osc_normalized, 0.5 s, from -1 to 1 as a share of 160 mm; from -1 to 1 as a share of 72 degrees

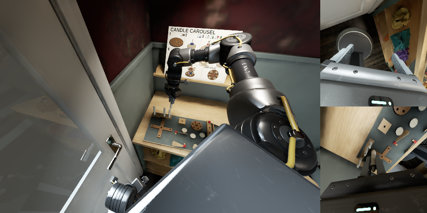R 497 -447 217, 1 0 -100, -99 11 -1, 14. L 252 -18 60, 13 -22 -97, 7 -97 23, 110. Base. Head -38 47. Camera 113 -49 745, 54 -42 -73, -62 -79 0

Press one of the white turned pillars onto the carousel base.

[-0.679, -0.335, -0.114, 0.000, 0.000, 0.000, 0.99, 0.000, 0.000, 0.000, 0.000, 0.000, 0.000, -1.00, 0.000, 0.000, 0.000, 0.000, 0.000]
